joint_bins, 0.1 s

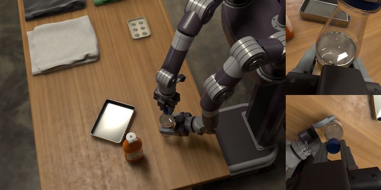R joints -39 62 11 66 1 40 -4, 456 130 204, 0 1 -100, 68 -74 -1, 31. L joints 11 67 66 53 -44 -64 -4, 462 126 69, 71 -50 -50, -57 -82 1, 67. Torso joints 882. Camera 689 950 1668, -9 -53 -85, -97 25 -5

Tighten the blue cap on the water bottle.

128 128 128 128 128 128 158 75 128 128 128 128 128 128 128 172 128
